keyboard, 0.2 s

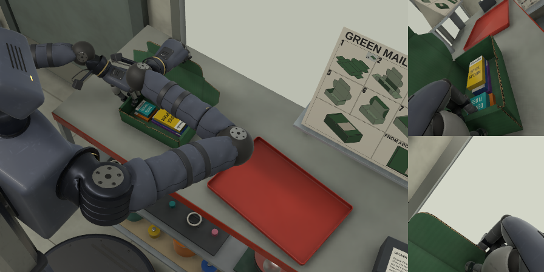R -71 1140 1047, 27 86 43, 46 -51 73, 0, tips 15 38 124, 17 51 125, 6 44 72, -10 40 65, -21 39 59. L -223 1328 1029, 20 98 -5, -94 21 29, 1, tips 14 -34 123, 18 -52 123, 6 -47 65, -10 -40 60, -21 -40 54. Base. Camera 1370, 0 83 56, 100 -1 0

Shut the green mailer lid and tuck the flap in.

R> a2 f7 s3 i7 l4 thumb 2 8 -5 index 1 -7 -4 middle 0 1 -2 ring 0 0 -1 little 1 0 -1 L> x1
